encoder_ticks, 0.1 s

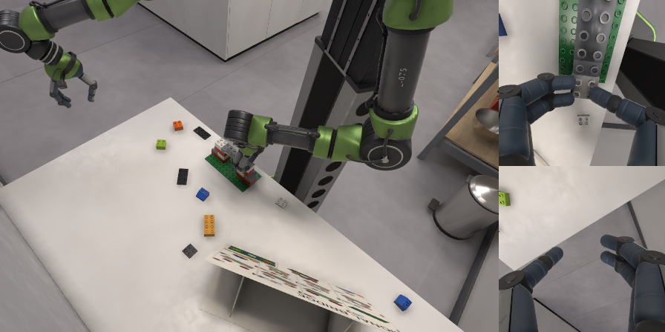R joints 0 51 24 -1 -115 -1, 646 -227 963, -1 0 -100, 100 1 -1, 46, tips 0 -33 146, 12 31 146, -12 31 146. L joints -37 -25 106 36 -98 65, 188 63 847, 1 0 -100, -88 -48 -1, 15, tips 0 16 128, 12 -15 131, -12 -15 131. Torso joints 776. Base. Camera 464 594 1629, -28 -53 -80, -94 34 11
2053,2630,2319,2039,734,2038,46,0,-33,146,12,31,146,-12,31,146,1629,1761,3255,2454,936,2783,15,0,16,128,12,-15,131,-12,-15,131,776,0,0,2048

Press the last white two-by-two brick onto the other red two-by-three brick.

2053,2632,2315,2039,736,2038,46,0,-33,145,12,30,146,-12,30,146,1628,1765,3238,2453,948,2777,0,0,7,123,12,-8,128,-12,-8,128,776,0,0,2048
